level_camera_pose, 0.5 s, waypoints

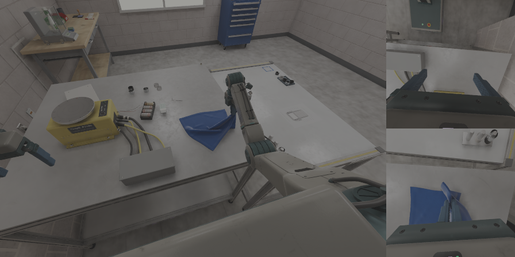R 231 606 639, 16 99 0, 41 -7 -91, 4. L -473 400 198, 0 100 0, -96 0 -28, 110. Camera 1621, 0 76 65, 100 0 0
R558652410516599500541493409004 L382600299500600500404500472110

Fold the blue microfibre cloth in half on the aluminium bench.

R556652415515599499556491417000
